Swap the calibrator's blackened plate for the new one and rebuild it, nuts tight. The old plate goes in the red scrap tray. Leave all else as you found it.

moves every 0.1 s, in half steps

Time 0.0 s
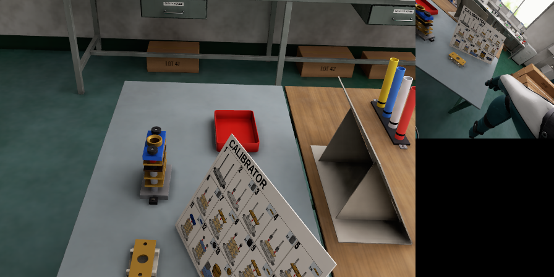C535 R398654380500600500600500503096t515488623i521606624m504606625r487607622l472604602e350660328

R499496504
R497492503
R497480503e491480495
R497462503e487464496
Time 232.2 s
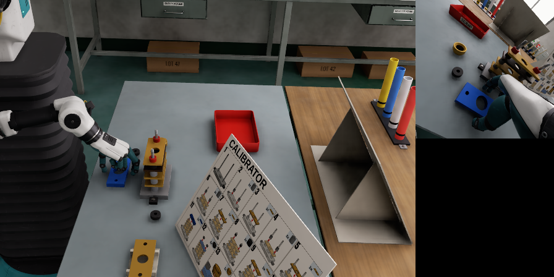C535 R440716512500600500600500499071t515504625i523589625m506590625r490541565l478540559e336674507

R499440503
R502420504
R506406504
R509420505
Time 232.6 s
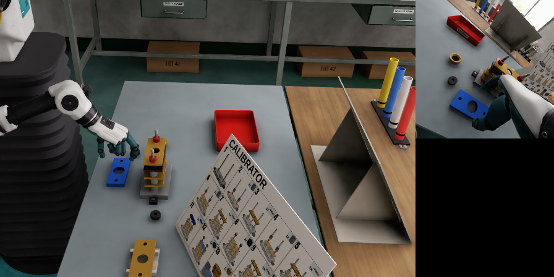C535 R440702513500600500600500499071t515504625i523589625m506590625r490540566l479539560e338672501

R507454505
hold
hold
hold
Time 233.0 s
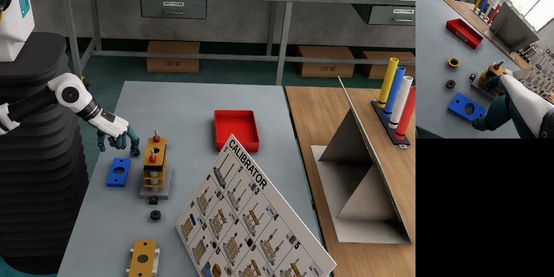C535 R440697513500600500600500499071t515504625i523589625m506590625r490540566l479539560e341671499

R517464503t500505500i500494500m500494500
R536430505t500511500i500488500m500488500
R548408507t500511500i500488500m500488500
R549414509t499511500i500488500m500488500
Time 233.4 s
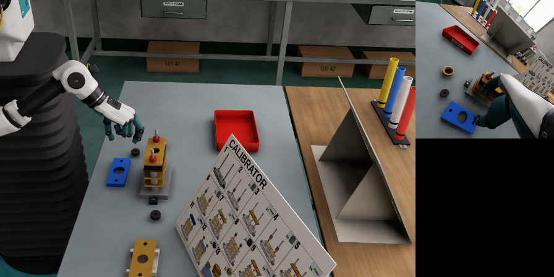C535 R446687513500600500600500499052t516513625i523579625m506580625r490540566l479539560e351672496

R561422510t499509500i500495500m500495500
R572438509t500502500i500496500m500495500
R584458508t500503500
R585482505t500502499i500497499
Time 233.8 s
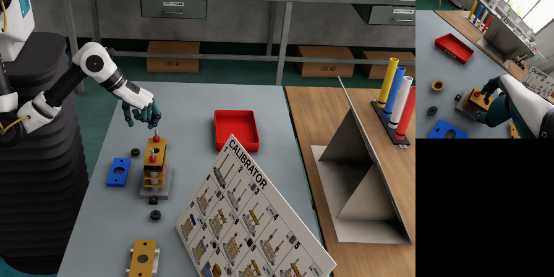C535 R461674514500600500600500499038t515519625i523572625m506572625r490540566l479539560e372673503

R567506505t501512498i500493499m500494499r500501498l500500498
R543526506t500504500i500498500m500498500r500500499l500500499
R516538505t500499501i500502501m500501500r501500500l500500501
R504540503r500500501l500500501
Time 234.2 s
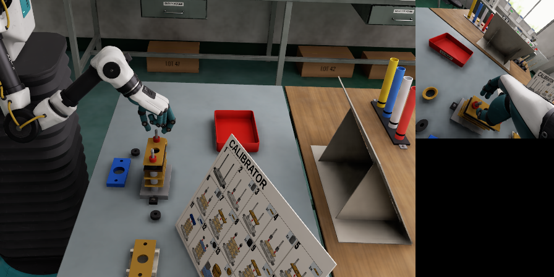C535 R469680515499600500600501499032t515524624i523570625m506571625r490540566l479539559e379674511

R496536502
R498528501
R498524501
R501518502
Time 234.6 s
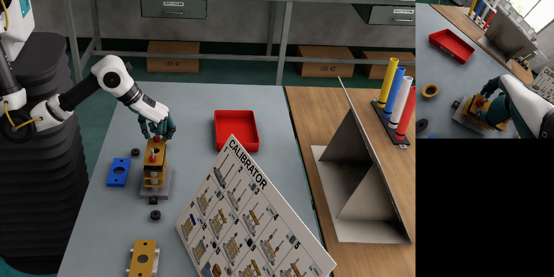C535 R469686515500600500600500499034t515522625i523572626m506572625r490540566l479539560e375676512

R499510503
hold
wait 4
R497496504
hold
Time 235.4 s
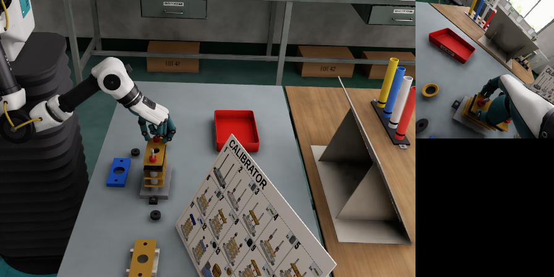C535 R469687515500600500600500499034t515522625i523572626m506572625r490540566l479539560e375676512

hold
hold
Rt500507500i500494500m500495500
hold
Rt500507500i500494500m500495500
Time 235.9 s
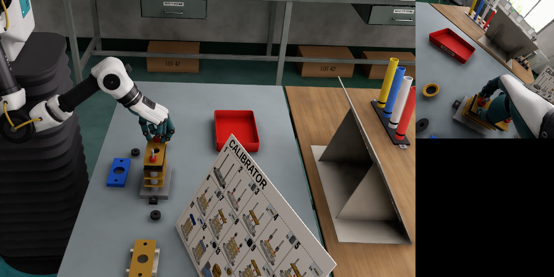C535 R469687515500600500600500499024t515528625i523566626m506568625r490540566l479539560e374676513

Rt500506500i500494500m500495500
Rt500505500i500494500m500495500
Rt500505500i500494500m500495500
Rt500501499i500498499m500495500
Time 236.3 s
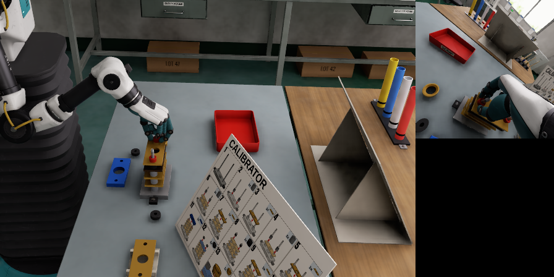C535 R469687515500600500600500499014t515532625i524561626m506562625r490540566l479539560e374676513

Ri500499499m500495500
Rt500504499i500497499m500499500
Rt501509498i499495499m500499499r500500499l500500499
Rt501514497i499493499m500497498r500500497l500500497
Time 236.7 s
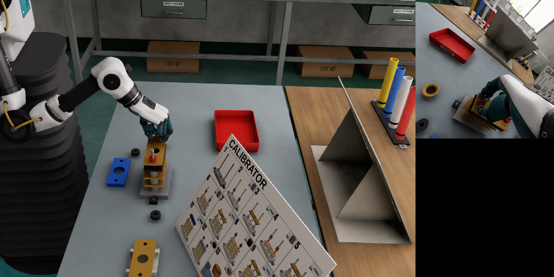C535 R469687515500600500600500499013t515533625i524561626m506561626r490540565l479539559e375676512

Rt501511497l501500497
Ri499493498r500500497
Rm500496498r500500497l501501497
R499494503
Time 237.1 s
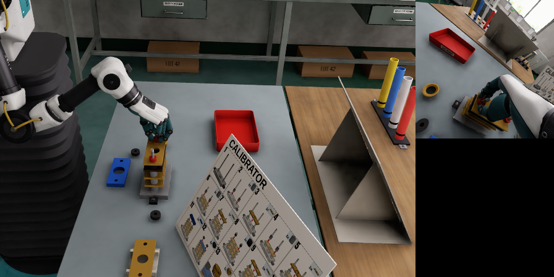C535 R469687515500600500600500499012t514533625i524560626m506561625r490540561l479540555e375676512

R499488503t502511497r500500497
R501480502r500501497l500500498
R500478500l500500498
R500476500t502512497m500496498r500501497l500500498
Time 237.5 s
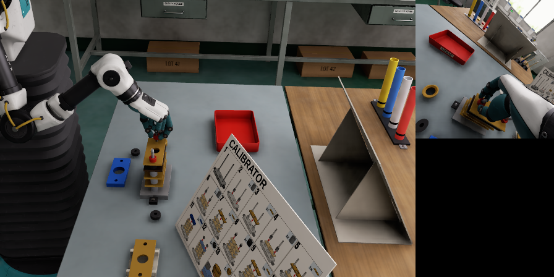C535 R469684515500600500600500499012t515533625i524560626m506561625r490541558l479540553e376676512

R499476503l500501498
R499474503i499493498m500495498r500501498
R499474503
R501474502t502512496r500502499l500501500
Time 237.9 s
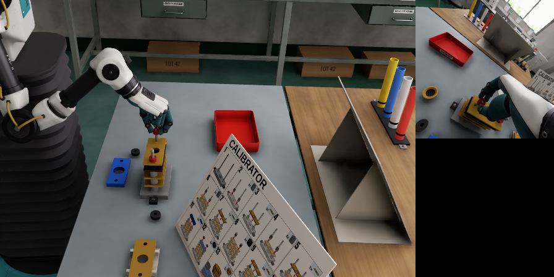C535 R469679515500600500600500499012t515533625i525560626m507561625r490542556l479541551e378675511

R501476502
R501476502t502513496i498492497
R499476503
R499480503
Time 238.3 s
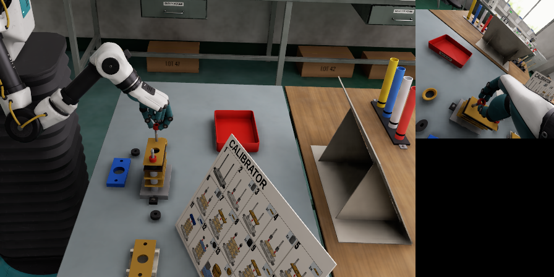C535 R469675515500600500600500499012t515534625i525560626m507561625r490543556l478542551e380674511

hold
hold
hold
R489496505
R478498509
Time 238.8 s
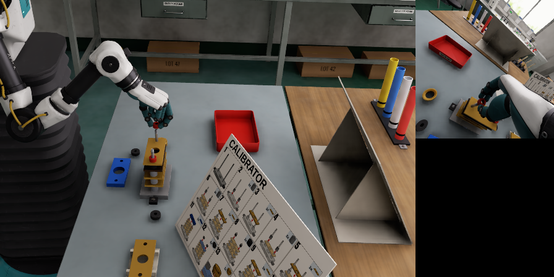C535 R468674515500600500600500499012t515534625i524560626m507561625r490543556l478542551e381674510

R459498516
R442502522
R428512526t503513497
R422526527
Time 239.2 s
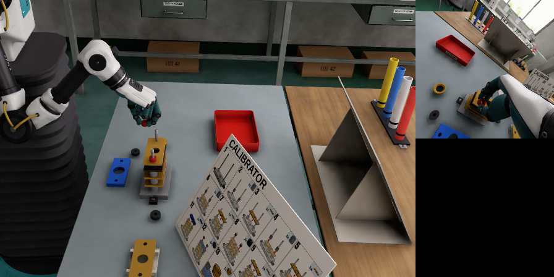C535 R458676518500600500600500499012t515533625i524560626m507561625r490543556l478542551e372677513

R429546524
R440564518
R449576514t503511496i498493498
R453582512t503510497i498494498m499496498
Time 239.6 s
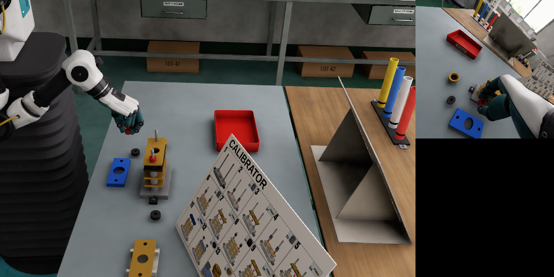C535 R446687522500600500600500499012t515533625i524560626m507561625r490543556l478542551e354680520

R457584512
R465582511
R478576509t502510497m500497499
R490568507
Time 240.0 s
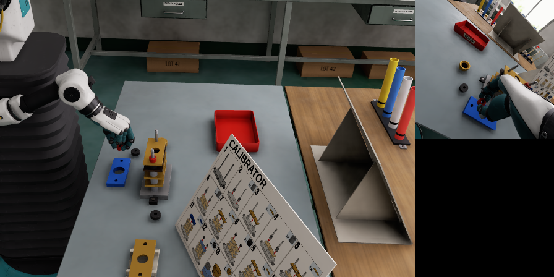C535 R439703524500600500600500499012t516533625i524560626m506560625r490543556l478542551e339679525

R500550504
R502534504
R502520504
R502514504
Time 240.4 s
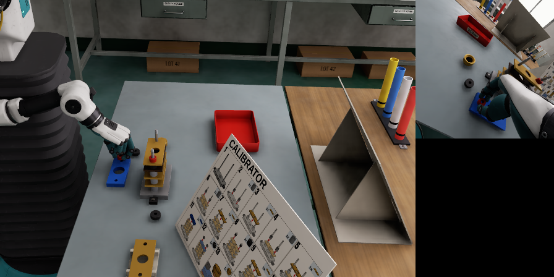C535 R439712524500600500600500499012t516533625i524560626m506561625r490543556l478542551e337678527

R502510504
R501510502
hold
Rt501510497
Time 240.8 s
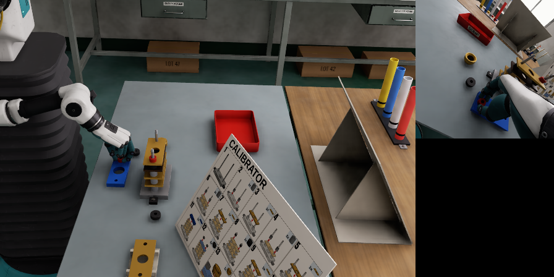C535 R439714524500600500600500499012t516533625i524560626m506561625r490543556l478542551e336678527

hold
hold
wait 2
R503500501
hold
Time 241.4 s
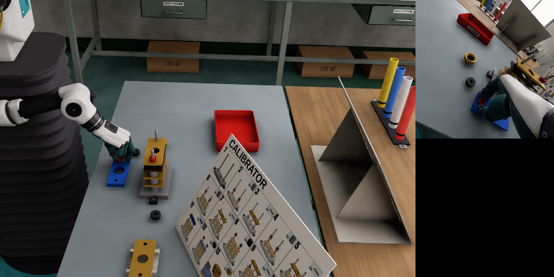C535 R439714524500600500600500499012t515533625i524560626m506561625r490543556l478542551e336678527

hold
Rt501511497
Rt501512497i499493498m500496499
Rt501513496i499492498
Rt501507498i499496499m500498499
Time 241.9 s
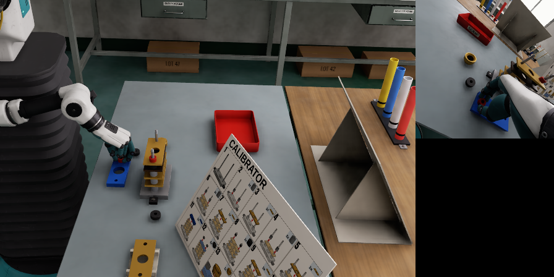C535 R439714524500600500600500499012t515533625i524560626m506561625r490543556l478542551e337678527

Rt501500500i499500500m500500499
Rt500497500i500502500m500502500
Rt500496500i500504500m500504500
R502500504t500489499i500511499m500511500r500499502l500499501
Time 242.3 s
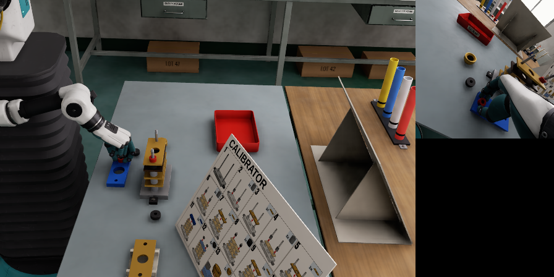C535 R439714524500600500600500499016t515531625i524562626m506563625r490543556l478542551e337678527

Rt500487499i500513499m500511500r500497503l500499503
Rt500488499i500512499m500506500r500499505l500499503
R501498502t500496500i500508499r500499503l501499506
Rt500501500i500501500r500500502l501499505
